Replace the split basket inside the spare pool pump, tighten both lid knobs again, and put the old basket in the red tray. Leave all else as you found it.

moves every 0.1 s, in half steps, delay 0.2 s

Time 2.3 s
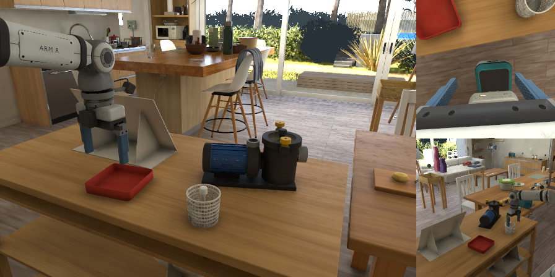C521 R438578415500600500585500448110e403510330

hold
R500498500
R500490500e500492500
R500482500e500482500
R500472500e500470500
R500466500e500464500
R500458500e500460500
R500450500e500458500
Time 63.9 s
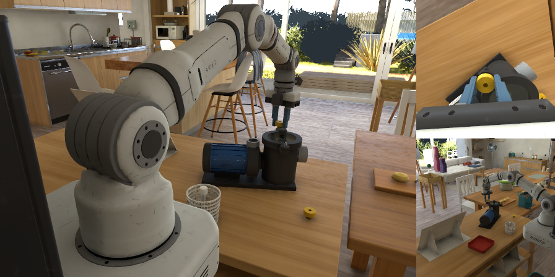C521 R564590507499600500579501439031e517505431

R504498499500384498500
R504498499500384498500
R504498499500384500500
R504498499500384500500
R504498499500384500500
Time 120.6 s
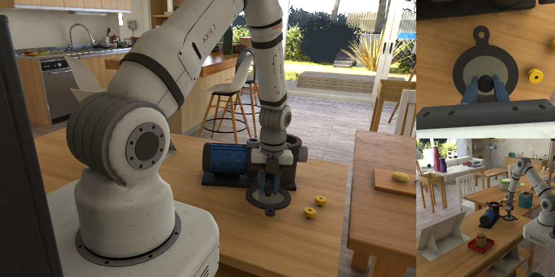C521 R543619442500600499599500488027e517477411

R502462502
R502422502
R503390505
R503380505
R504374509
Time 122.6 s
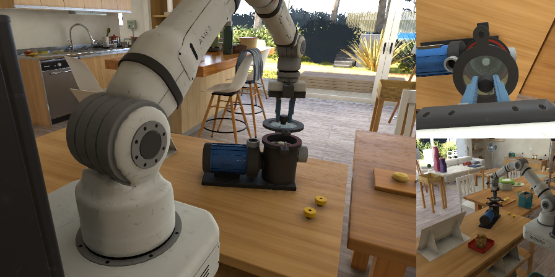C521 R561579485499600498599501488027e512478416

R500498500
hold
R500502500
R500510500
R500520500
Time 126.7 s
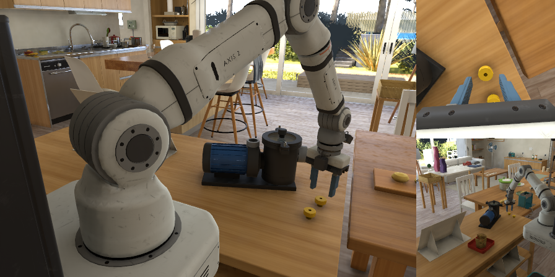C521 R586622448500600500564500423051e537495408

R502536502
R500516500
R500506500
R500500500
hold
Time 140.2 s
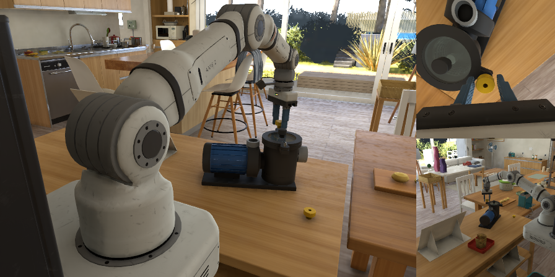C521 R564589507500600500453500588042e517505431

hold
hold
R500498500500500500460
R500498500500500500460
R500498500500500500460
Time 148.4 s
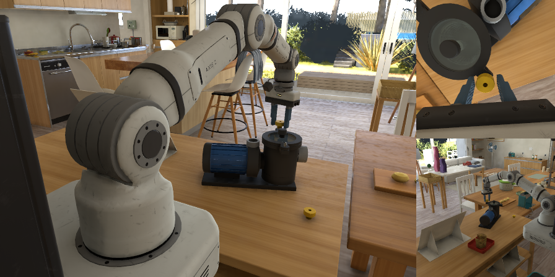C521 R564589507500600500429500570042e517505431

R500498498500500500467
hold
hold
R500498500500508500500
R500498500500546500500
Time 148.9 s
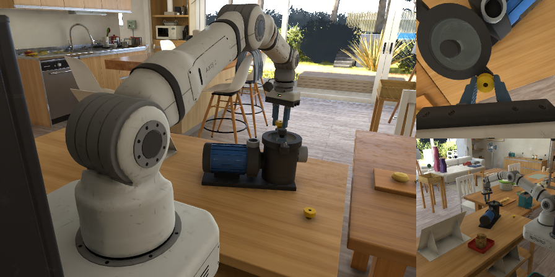C521 R564589507500600500429500570030e517505431

R498498500500588500500
R498498500500610500500
R498500500500614500500
R498500500500614500500
R498500502500614500500
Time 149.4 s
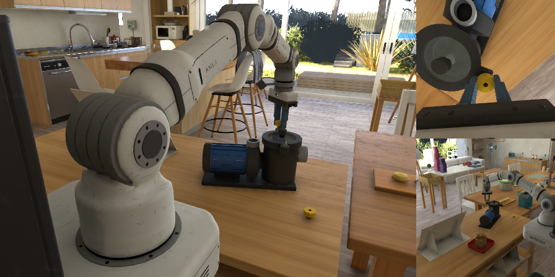C521 R564589507500600500474500597030e517505431

R498500502500614500500
R498500502500614500500
R498500502500614500500
R498500502500614500500
R498500502500614500500
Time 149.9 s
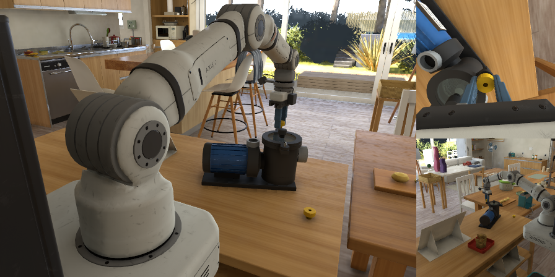C521 R564589507500600500570500571030e517505431

R498500502500616500500
R498500502500616500500
R500500502500614500500
R500500502500614500500
R500500502500614500500
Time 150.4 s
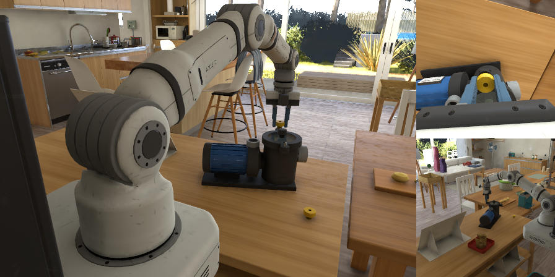C521 R564589507500600500597500475030e517505431

R500500502500614500500
R500500502500614500500
R500500500500614500500
R500500500500614500500
R500500500500614500500
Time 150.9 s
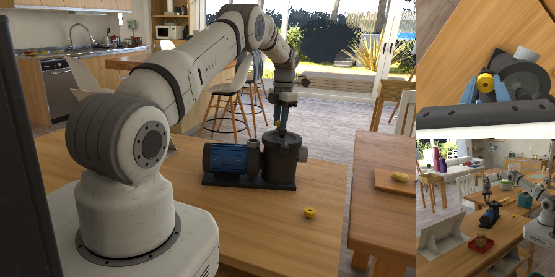C521 R564589507500600500528500404030e517505431

R500500500500614500500
R500500500500614500500
R500500500500614500500
R500500500500616500500
R500500500500616500500
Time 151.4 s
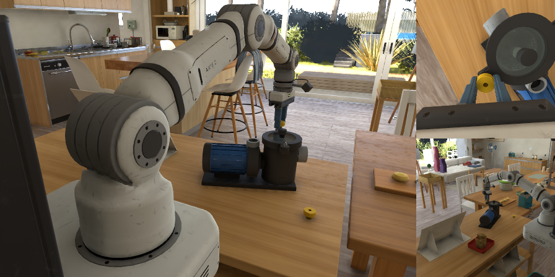C521 R564589507500600500431500427030e517505431

R500500500500614500500
R500500500500606500500
R500500500500568500500
R498500500500526500500
hold
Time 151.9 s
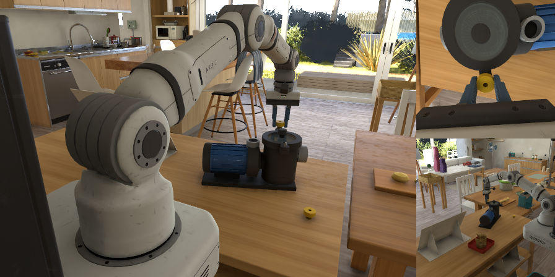C521 R564590507500600500402500521030e517505431

hold
R498500500500500500515
R498500500500500500512
hold
hold
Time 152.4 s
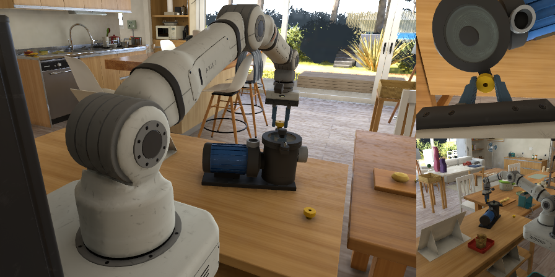C521 R564590507500600500405500532036e517505431

R500498500500492500500
R500498500500454500500
R500500500500412500500
R500500500500390500500
R500500500500386500500
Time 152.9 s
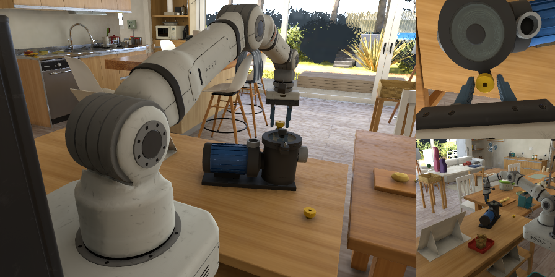C521 R564589507500600500401500511042e517505431

R500498498500386500500
R500498498500386500500
R500498500500386500500
R500500500500386500500
R498500500500386502500
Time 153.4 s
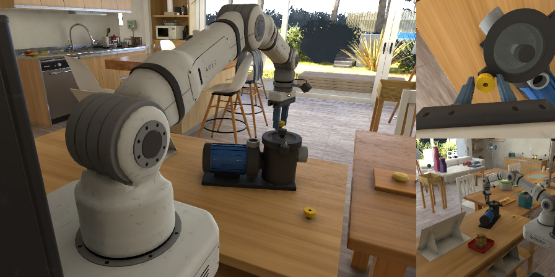C521 R564589507500600500440500420042e517505431

R500500500500386502500
R500500500500386500500
R498500498500386500500
R498498498500386500500
R500498498500386500500
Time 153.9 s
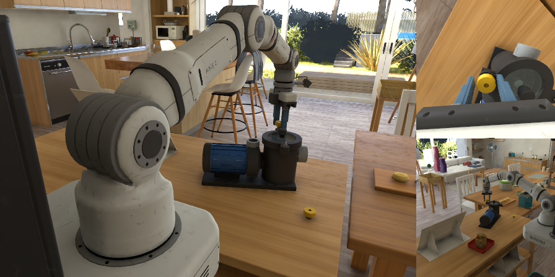C521 R564590507499600500539500408042e517505431

R500500500500386500500
R500500500500386500500
R500500500500386500500
R500498500500386500500
R500498500500386500500
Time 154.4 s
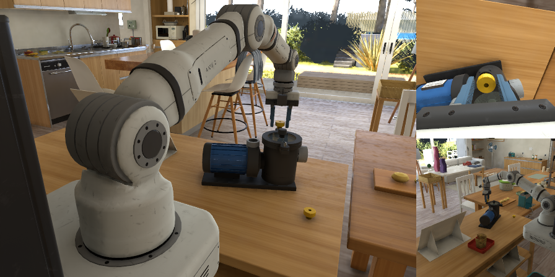C521 R564590507500600499599500487042e517505431

R500500500500386500500
R500500500500386500500
R500500500500386500500
R500498500500386500500
R500498498500386500500
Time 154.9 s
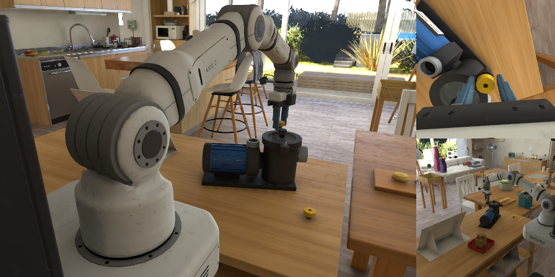C521 R564590507500600499561500579042e517505431

R498500498500386500500
R500500500502386500500
R500498500502386500500
R502498500500392500500
R500500500500432500500
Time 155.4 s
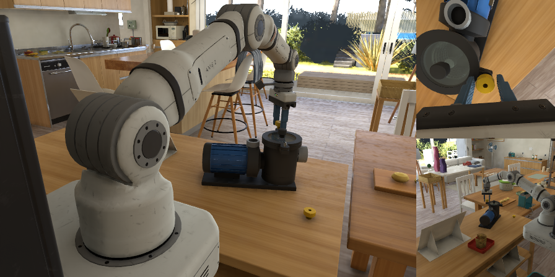C521 R564590507500600500463500593042e517505431

R500500500500474500500
hold
hold
R498500500500500500460
R498500500500500500460
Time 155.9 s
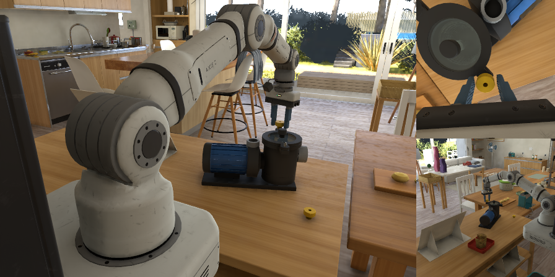C521 R564589507500600500429500570042e517505431

R500500500500500500460
R500500500500500500463
hold
R500500500
R500500500500508500500
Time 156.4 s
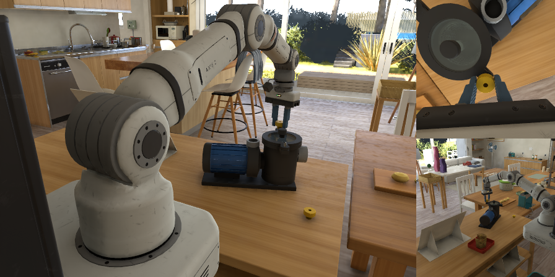C521 R564589507500600500429500570032e517505431

R500500500500546500500
R500500500500588500500
R500500500500610500500
R500500500500614500500
R500500500500614500500
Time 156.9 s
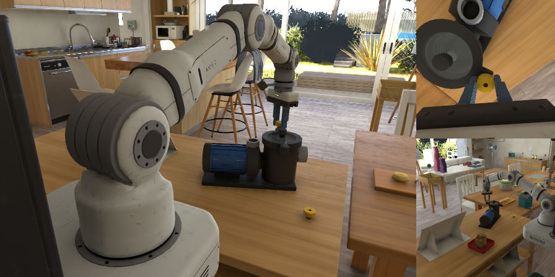C521 R564589507500600500464500593032e517505431

R500500500500614500500
R500500500500616500500
R500500500500616500500
R500502500500614500500
R500502500500614500500
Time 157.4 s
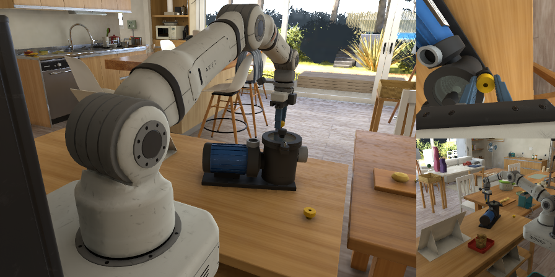C521 R564590507500600500563500578032e517505431

R500502500500614500500
R498502500500614500500
R498502500500614500500
R500502500500614500500
R500502500500614500500
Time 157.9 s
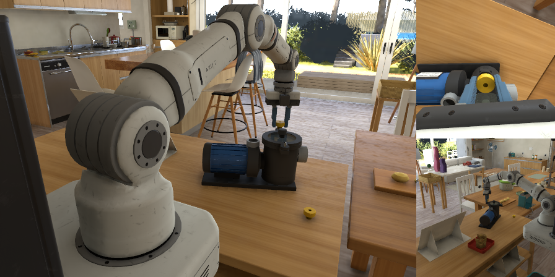C521 R564590507500600500599500486032e517505431

R500502500500614500500
R500502500500614500500
R498502500500614500500
R498502500500614500500
R498502502500614500500
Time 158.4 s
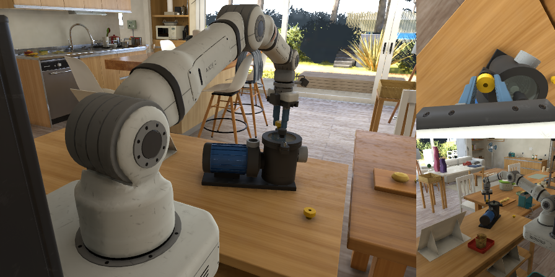C521 R564590507500600500538500407032e517505431

R498502502500616500500
R498502502500616500500
R498502502500614500500
R498502502500614500500
R498502502500614500500
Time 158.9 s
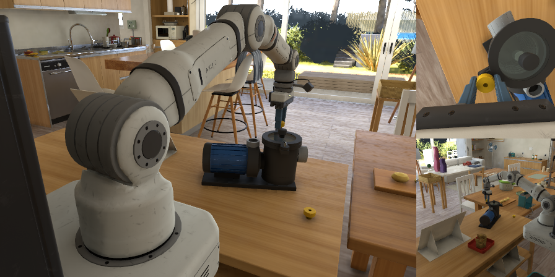C521 R564590507500600500439500421032e517505431

R498502502500614500500
R498502502500614500500
R498502502500606500500
R498502502500568500500
R498502502500526500500
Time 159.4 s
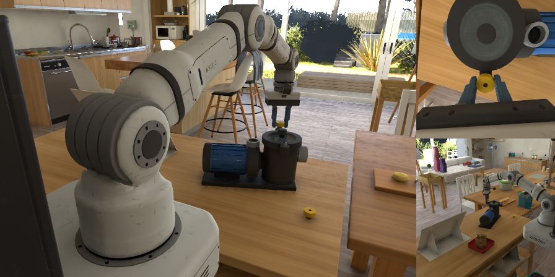C521 R564590507500600500401500512032e517505431

hold
hold
R498502502500500500514
R498502502500500500510
hold
hold
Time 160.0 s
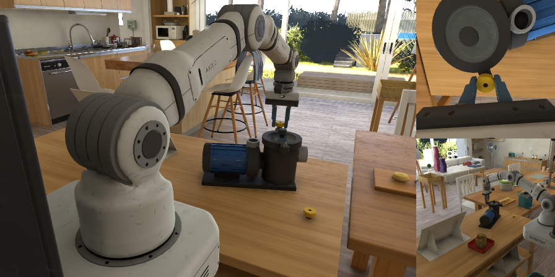C521 R564590507500600500406500533032e517505431

R500498500500492500500
R500496500500454500500
R500498500500414500500
R500498500500394500500
R500500498502390500500
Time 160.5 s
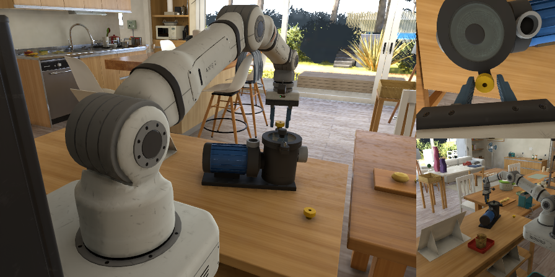C521 R563590507500600500401500511042e517505431

R500500498502390500500
R500500498500390500500
R500500500500390500500
R500500500500390500500
R500498500500390500500
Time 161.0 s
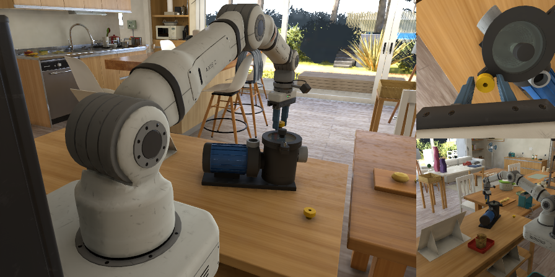C521 R563590507500600501437500422042e517505431

R500498498500390500500
R500500498500390500500
R502500498500390500500
R502500500500390500500
R500500500500390500500
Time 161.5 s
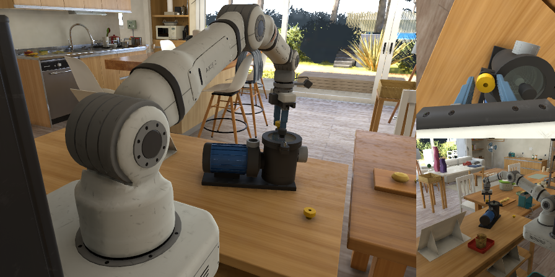C521 R564590507499600500532500405042e517505431

R500500500500390500500
R500498498500398500500
R500498498500434500500
hold
hold
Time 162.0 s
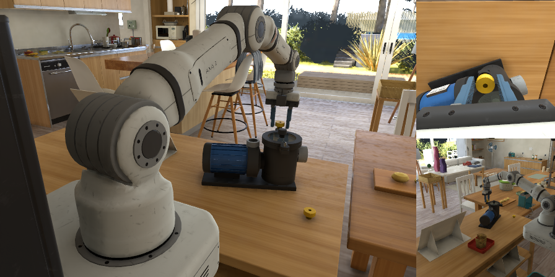C521 R564590507499600499596501470042e517506431

R500500500
R500500500500500498460
R500500500500500498460
R498498500500500500460
hold
R502500500500500500467
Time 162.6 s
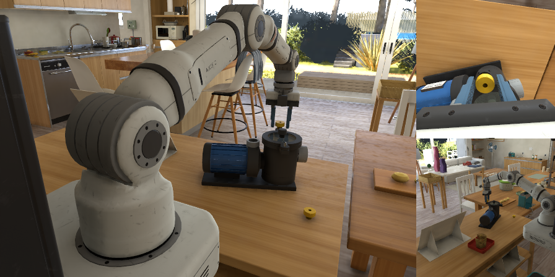C521 R564590507500600500597500475037e517505431

hold
R500500500500508500500
R500500500500546500500
R500500500500586500500
R500500500500606500500
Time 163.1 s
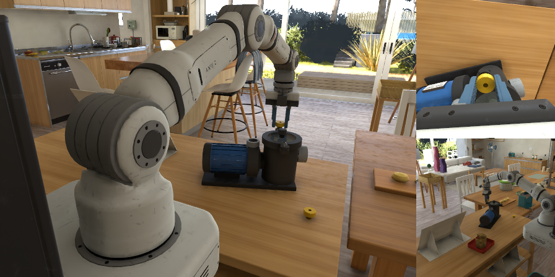C521 R564590507500600500595500469032e517505431

R500500500500610500500
R500500500500610500500
R500500500500610500500
R500500500500610500500
R500500500500612500500
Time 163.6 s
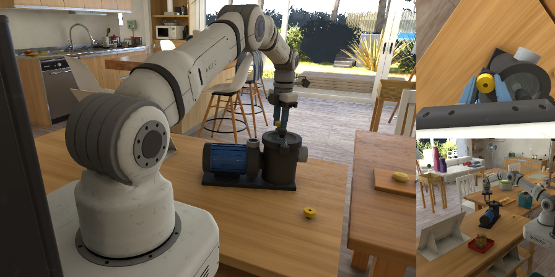C521 R564590507500600500529500404032e517505431

R500500500500612500500
R500500500500610500500
R500500500500610500500
R500500500500612500500
R500500500500612500500
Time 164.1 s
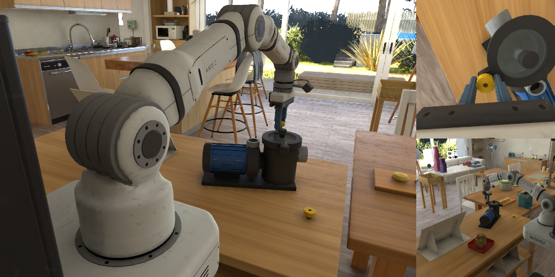C521 R564590507500600500435500424032e517505431

R500500500500606500500
R500500498500570500500
R500500498500528500500
hold
hold
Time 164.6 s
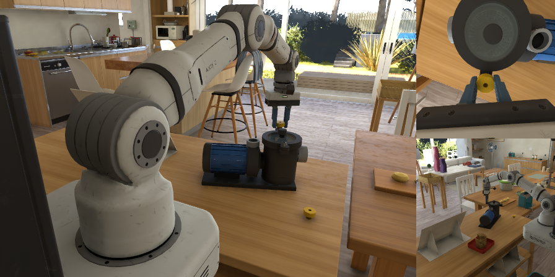C521 R564590507500600501400500493030e517505431

R500500498500502500521
hold
hold
hold
hold
hold
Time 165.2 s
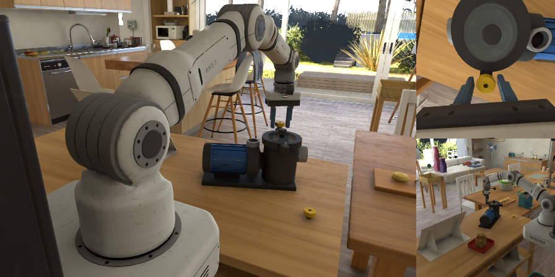C521 R564590507500600501400500494048e517505431

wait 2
R498468500500498500500
R499438496500490500500
R502428472500472500500
R507444444500454500500
R512468411500438500500
